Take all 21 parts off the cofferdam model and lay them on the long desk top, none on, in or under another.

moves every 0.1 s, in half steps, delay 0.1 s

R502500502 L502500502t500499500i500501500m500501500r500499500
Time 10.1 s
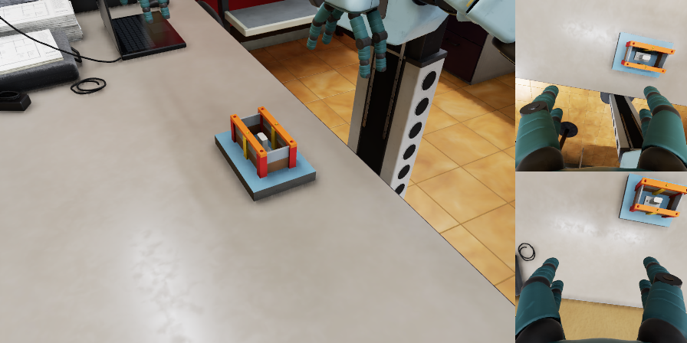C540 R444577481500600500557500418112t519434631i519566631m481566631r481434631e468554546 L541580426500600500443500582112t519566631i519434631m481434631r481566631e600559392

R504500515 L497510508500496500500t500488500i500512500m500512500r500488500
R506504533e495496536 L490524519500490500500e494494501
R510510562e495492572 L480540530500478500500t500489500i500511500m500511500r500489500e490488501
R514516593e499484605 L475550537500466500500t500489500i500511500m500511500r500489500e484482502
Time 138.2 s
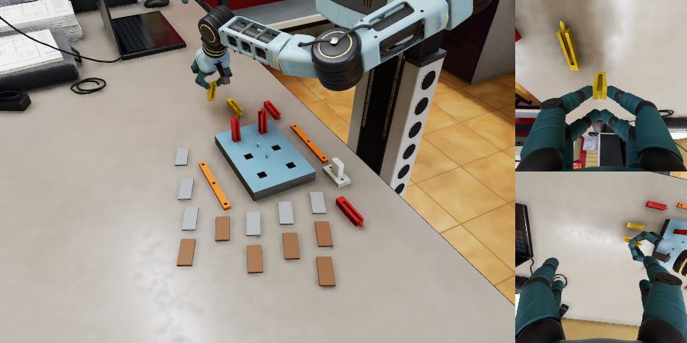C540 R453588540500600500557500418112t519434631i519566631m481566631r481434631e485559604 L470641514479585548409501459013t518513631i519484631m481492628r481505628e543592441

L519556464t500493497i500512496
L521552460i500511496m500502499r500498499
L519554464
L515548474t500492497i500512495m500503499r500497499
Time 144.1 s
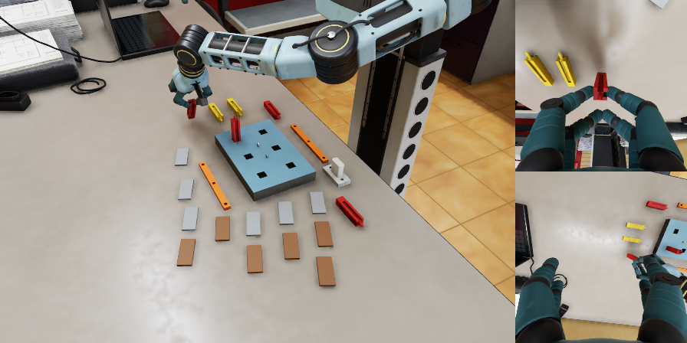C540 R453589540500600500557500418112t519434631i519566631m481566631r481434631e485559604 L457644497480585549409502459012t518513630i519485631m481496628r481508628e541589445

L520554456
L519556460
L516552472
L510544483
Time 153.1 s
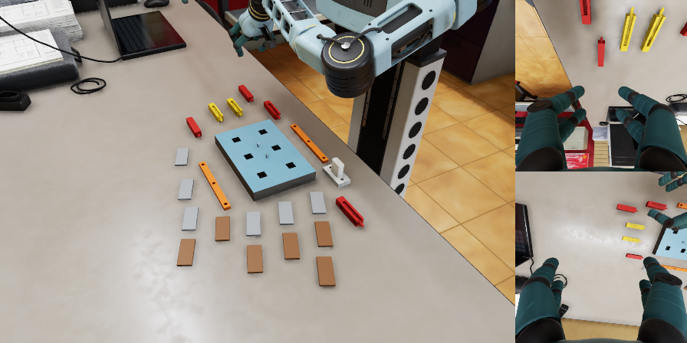C540 R453588540500600500557500418112t519434631i519566631m481566631r481434631e485559604 L498621526478584549409500458045t518531631i519470631m481470631r481530631e545590433

hold
hold
hold
hold
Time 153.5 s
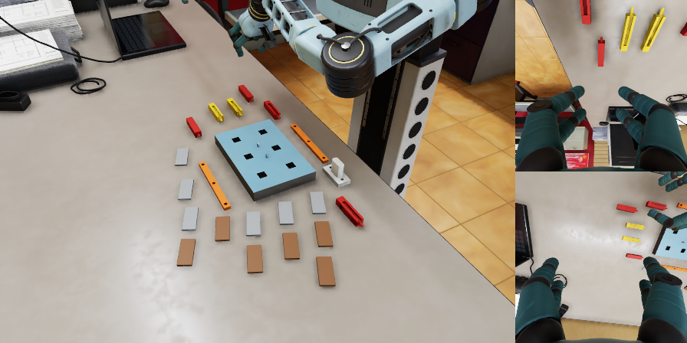C540 R453588540500600500557500418112t519434631i519566631m481566631r481434631e485559604 L498621526478584549409500459045t518531631i519470631m481470631r481530631e545590433

done
